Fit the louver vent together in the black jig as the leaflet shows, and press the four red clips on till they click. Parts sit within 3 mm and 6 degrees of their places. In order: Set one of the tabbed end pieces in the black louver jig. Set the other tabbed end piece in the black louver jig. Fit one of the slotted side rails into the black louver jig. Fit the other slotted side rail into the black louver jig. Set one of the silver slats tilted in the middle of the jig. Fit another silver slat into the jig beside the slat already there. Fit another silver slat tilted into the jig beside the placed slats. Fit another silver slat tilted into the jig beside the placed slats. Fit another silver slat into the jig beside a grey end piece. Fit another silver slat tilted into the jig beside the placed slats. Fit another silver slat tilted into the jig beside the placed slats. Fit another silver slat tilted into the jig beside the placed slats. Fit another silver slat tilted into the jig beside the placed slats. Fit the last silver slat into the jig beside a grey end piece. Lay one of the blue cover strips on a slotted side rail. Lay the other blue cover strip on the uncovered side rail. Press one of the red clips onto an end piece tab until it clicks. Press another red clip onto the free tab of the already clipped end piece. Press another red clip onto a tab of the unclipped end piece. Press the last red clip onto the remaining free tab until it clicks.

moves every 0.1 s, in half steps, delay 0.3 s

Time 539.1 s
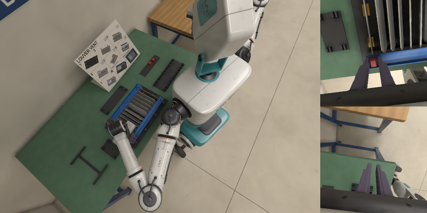C567 R545700473500600500585500448014e616635448 L440722287500600500554500584024e479661223

hold
L501502498
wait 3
L502480501
L503456504500500500504
L501436519500504500500
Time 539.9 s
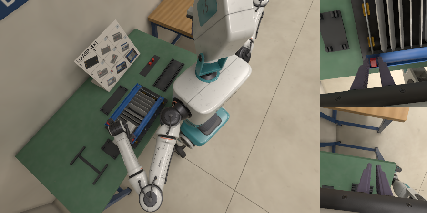C567 R545700473500600500585500448014e616635448 L440722286500600500554500584024e479661223

L504426539500512500500
L508444568500522500500
L512472594498528499500
L514494604499532497500
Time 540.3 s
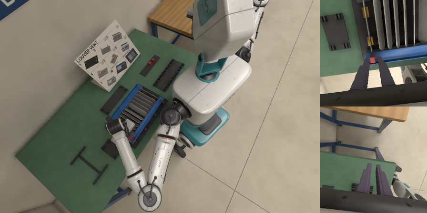C567 R545700473500600500585500448014e616635448 L441713288500600500555500584024e476660224

L513508605501532498500
L512512607503532499500
L513512608503532499500
L513512608500532500500
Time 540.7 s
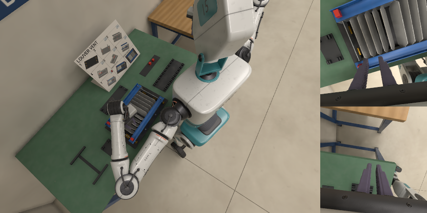C567 R545700473500600500585500448014e616635448 L443706306500600499570501571028e453657235

L514512606500532500500e432490615
L513512605503532499500
L513512605503532499500
L512512607502534501500
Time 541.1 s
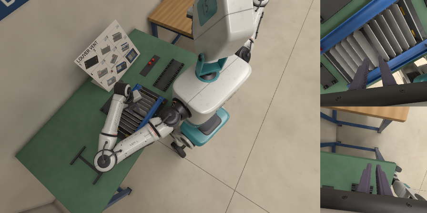C567 R545700473500600500585500448014e616635448 L446708330500600499586501552028e431655259

L512512607502534501500
L513512605503532499500
L510512606503532499500
L510512606502532501500
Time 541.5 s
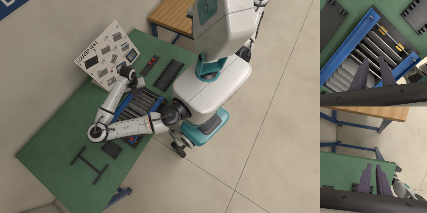C567 R545700473500600500585500448014e616634448 L449711354500600498596501528028e422654286

L510512606504532502500
L512512607504532500500
L510512606503532499500e528498593
L508512605502534501500e535496590
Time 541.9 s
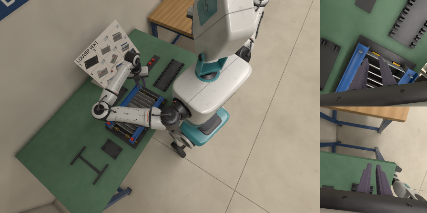C567 R545700473500600500585500448014e616634448 L452714377500600498600500504028e422655310

L509512608504534502500e542500589
L510512606502532501500e549502589
L508512605502532501500e557500587
L507512607504532502500
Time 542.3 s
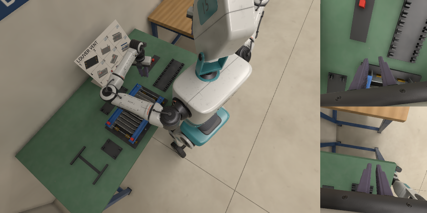C567 R545700473500600500585500448014e616634448 L456716400500600499598499479028e428656332

L506516604504532502500
L504522587504526502500
L502530567504520502500
L497534539504512502500
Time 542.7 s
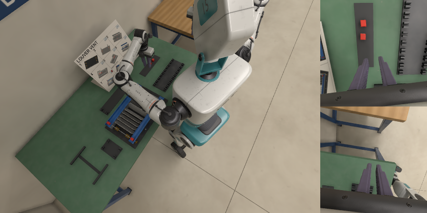C567 R545700473500600500585500448014e616634448 L459719424500600498590499456028e442656352

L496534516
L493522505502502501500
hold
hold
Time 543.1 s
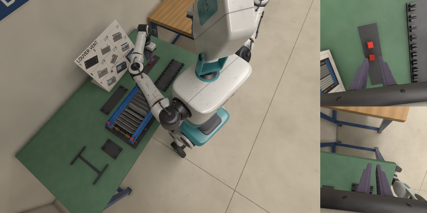C567 R545700473500600500585500448014e616634448 L461725438500600499581499442028e458658364

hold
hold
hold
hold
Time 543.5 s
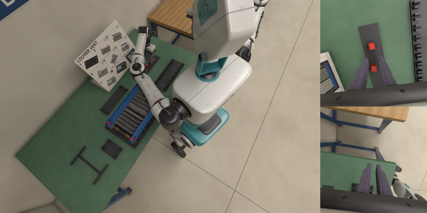C567 R545700473500600500585500448014e616634448 L460728439500600499581500441028e458659364

hold
L488500489
L479500479
L476500473
L480500475
L487500486
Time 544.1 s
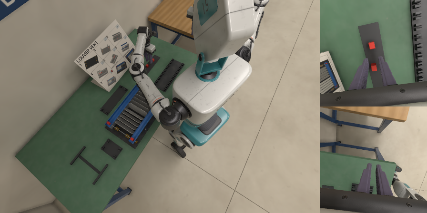C567 R545700473500600500585500448014e616634448 L459728438500600500581500441028e457659363

hold
L501500498500500500500
hold
L500500500
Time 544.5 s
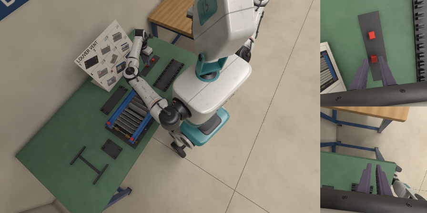C567 R545700473500600500585500448014e616634448 L455728434500600500581500441028e450660359

L499504502
L502514501
L502524501500502500500
L500530500
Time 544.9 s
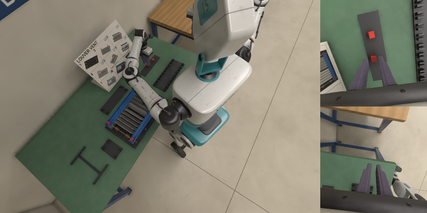C567 R545700473500600500585500448014e616634448 L455728433500600500581500441028e450660358

L500530500
L500518500
hold
hold
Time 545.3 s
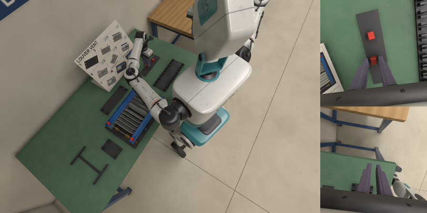C567 R545700473500600500585500448014e616634448 L455733434500600500580500441028e450662359

L500500500500500500472
hold
hold
hold
hold
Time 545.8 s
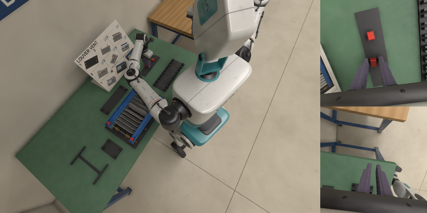C567 R545700473500600500585500448014e616634448 L455735434500600500580500441028e451663359

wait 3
L498482499
L498462495500504500500
L495452481500516500500
L493452467500526500500
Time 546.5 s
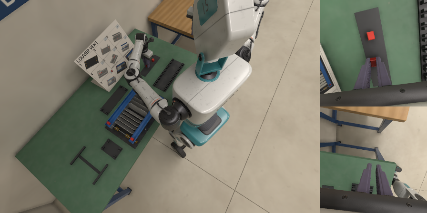C567 R545700473500600500585500448014e616634448 L455735434500600500580500441015e451663359

L491464458498532499500
L490478456498536499500
L490486456498536499500
L490488456498534499500
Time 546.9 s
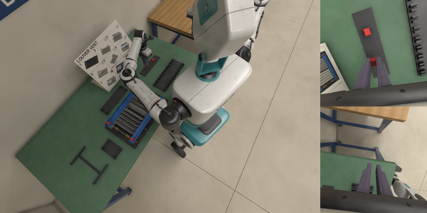C567 R545700473500600500585500448014e616634448 L454726430499600501573501432015e445658355

L490488456498534499500
L490488456498536499500
L490488456498536499500
L490488456498536499500
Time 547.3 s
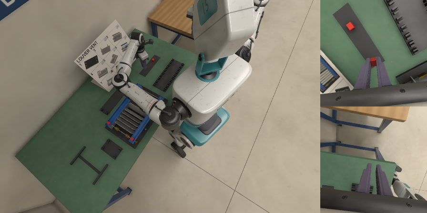C567 R545700473500600500585500448014e616634448 L452722420499600500552501415015e437657346

L490488456500536500500
L488488455500534500500
L488488455498534499500
L490488456498536499500
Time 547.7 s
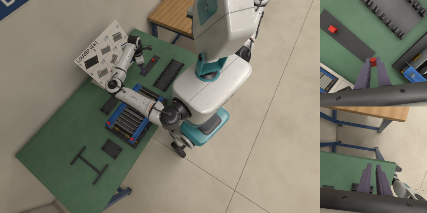C567 R545700473500600500585500448014e616634448 L450719410500600500527500404015e431656337

L490488456498536499500
L491488454498534499500
L491488454498534499500
L490488456500536500500
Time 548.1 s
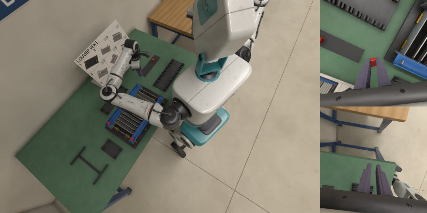C567 R545700473500600500585500448014e616634448 L447716400500600501499501400015e427655328

L489488457500536500500
L489490457498534499500
L491500458497532501500
L493510464499528502500
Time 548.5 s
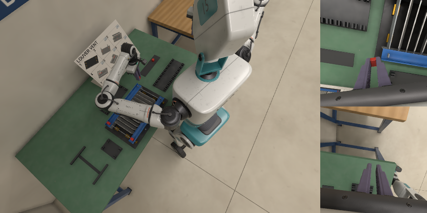C567 R545700473500600500585500448014e616634448 L445713390500600501472501404015e423654318

L495524477500518500500
L497530489498508499500
L499522497
hold
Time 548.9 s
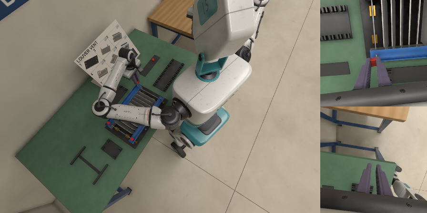C567 R545700473500600500585500448014e616634448 L443713381500600500449500414015e422655309

hold
hold
hold
hold
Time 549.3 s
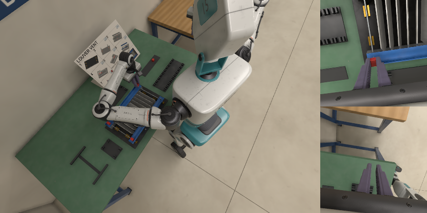C567 R545700473500600500585500448014e616634448 L443718380500600500446500416015e421657308

L502500501
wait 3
L498504499
L496508498
L498514499
L500518500
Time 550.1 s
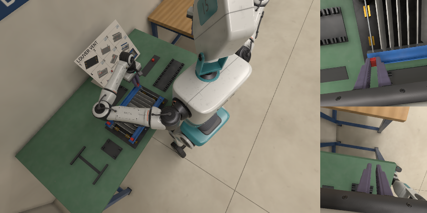C567 R545700473500600500585500448014e616634448 L443718380500600500446500416015e421657308

L500518500
L500518500
L500516500
L499518497
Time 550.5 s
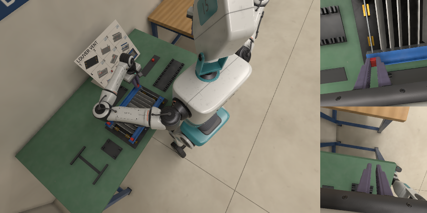C567 R545700473500600500585500448014e616634448 L442720380500600499446500416015e421658308

L499522497
L499524497
hold
hold
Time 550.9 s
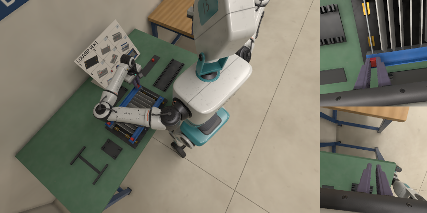C567 R545700473500600500585500448014e616634448 L443722380500600500446500416015e421659308

L499522497
L499518497
L499512497
L500508500
L500504500
L500498500
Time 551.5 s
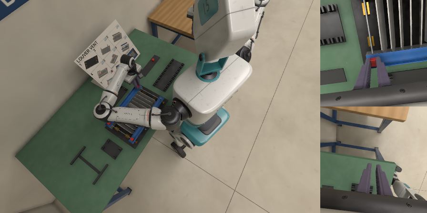C567 R545700473500600500585500448014e616634448 L442722380500600500446500416015e421659308

L500496500
L500492500
hold
L500494500
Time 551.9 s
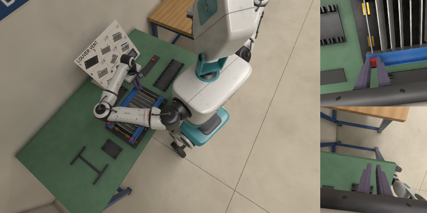C567 R545700473500600500585500448014e616634448 L442722380500600500446500416015e421659308

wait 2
L500498500
L500500500
L500502500
L500502500501500498510
L500500500500500500509
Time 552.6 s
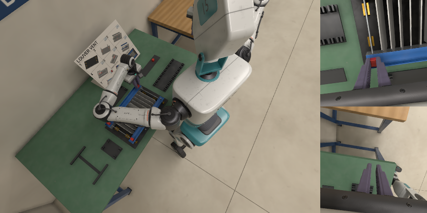C567 R545700473500600500585500448014e616634448 L443722380499600500446500416015e421659308

hold
hold
L501502498
hold
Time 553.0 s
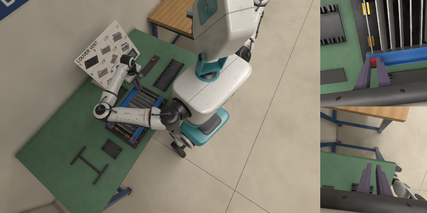C567 R545700473500600500585500448014e616634448 L442722380500600500446500416015e421659307

hold
hold
R481506494500500500515 L500480500
R458510486 L496456498
R433518477 L483432486
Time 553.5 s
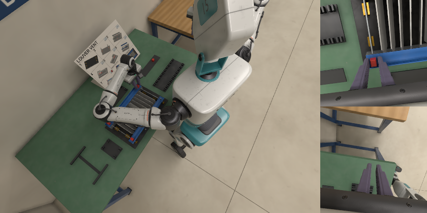C567 R545700473500600500585500448014e616634448 L442722380500600500446500416024e421659308

R411524471 L466420470
R401524468 L447436450
R399526467 L433460435
R400526465 L423478428e503492424
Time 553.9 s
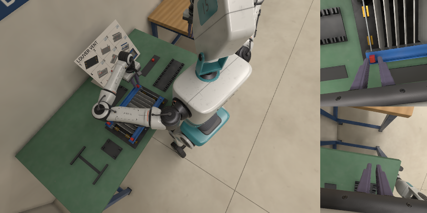C567 R536702470501600500585500448017e608632450 L441713378500600500446500416024e421655306

R400526465e403496497 L422488427e508494424
R399526467e405500491 L423492425498500499500
R399526467e402508487 L425492429
R399526467e405514482 L440494444
